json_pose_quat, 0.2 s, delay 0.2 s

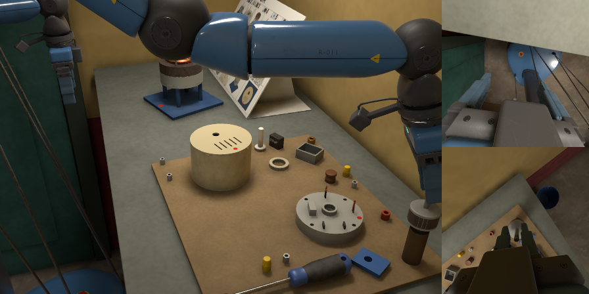R 705 -475 1005, 27 -12 -96, -41 -91 0, 24. L 161 211 945, 0 0 -100, 0 -100 0, 94. Base. Camera 252 -916 1406, 23 83 -51, 96 -27 -1
{"right": {"position": [0.705, -0.475, 1.005], "rotation": [0.032, 0.967, -0.209, 0.144], "gripper": 0.024}, "left": {"position": [0.161, 0.211, 0.945], "rotation": [0.000, -1.000, 0.000, 0.000], "gripper": 0.094}, "base": [0.000, 0.000, 0.000]}

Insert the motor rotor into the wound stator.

{"right": {"rotation": [0.032, 0.967, -0.209, 0.145], "gripper": 0.000}}
